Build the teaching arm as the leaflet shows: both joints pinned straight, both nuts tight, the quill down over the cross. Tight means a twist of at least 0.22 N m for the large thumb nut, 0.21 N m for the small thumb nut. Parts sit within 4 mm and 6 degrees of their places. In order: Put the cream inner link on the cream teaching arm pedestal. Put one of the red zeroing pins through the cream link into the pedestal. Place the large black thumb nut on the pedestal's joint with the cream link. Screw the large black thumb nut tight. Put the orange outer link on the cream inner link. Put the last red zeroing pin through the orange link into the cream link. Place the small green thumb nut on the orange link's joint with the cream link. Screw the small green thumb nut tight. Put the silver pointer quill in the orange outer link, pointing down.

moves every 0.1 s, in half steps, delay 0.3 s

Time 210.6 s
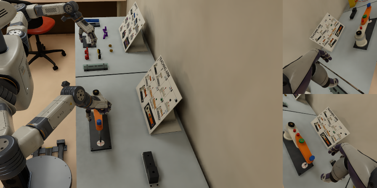C541 R462707450501600505575496566073t515503624i524590626m506591625r490540566l478539560e407660356 L426703604500600500409500540065t515493625i524413626m507413626r490459566l478461560e325671624

R502498493
hold
hold
hold
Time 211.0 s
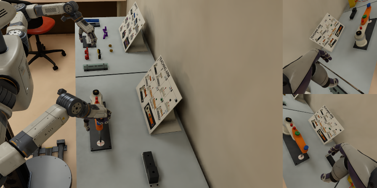C541 R463702434501600505575496566073t515503624i524590626m506591625r490540566l478539560e395668350 L426703604500600500409500540065t515493625i524413626m507413626r490459566l478461560e325671624

hold
hold
hold
hold
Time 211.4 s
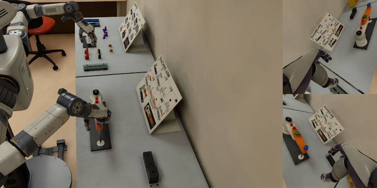C541 R463702434501600504575496566073t515503624i524590626m506591625r490540566l478539560e395668350 L426703604500600500409500540065t515493625i524413626m507413626r490459566l478461560e325671624

hold
hold
hold
hold
